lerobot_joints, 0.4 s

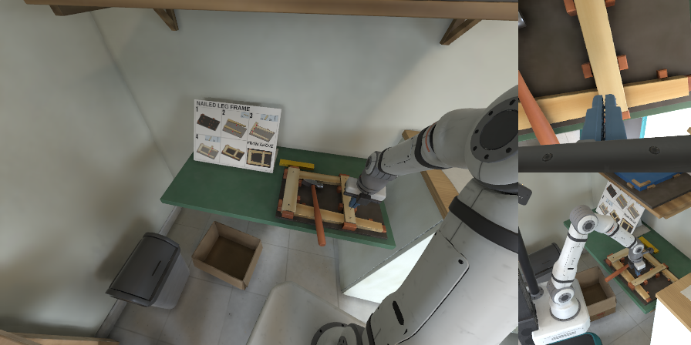R joints -10 18 124 0 31 1, 498 75 923, 11 2 -99, 15 -99 0, 2. Torso joints 477. Base. Head 29 47. Camera -7 188 1508, 60 33 -73, 49 -87 0
{"j1.pos": -9.8, "j2.pos": 18.4, "j3.pos": 123.8, "j4.pos": 0.0, "j5.pos": 31.2, "j6.pos": 1.3, "grip.pos": 2, "t1.pos": 476.8, "forward.pos": 0.0, "left.pos": 0.0, "turn_left.pos": 0.0, "pan.pos": 29.0, "tilt.pos": 47.0}

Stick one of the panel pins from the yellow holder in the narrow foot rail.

{"j1.pos": -8.3, "j2.pos": 19.1, "j3.pos": 126.4, "j4.pos": 0.2, "j5.pos": 28.0, "j6.pos": -0.3, "grip.pos": 0, "t1.pos": 476.8, "forward.pos": 0.0, "left.pos": 0.0, "turn_left.pos": 0.0, "pan.pos": 29.2, "tilt.pos": 47.0}
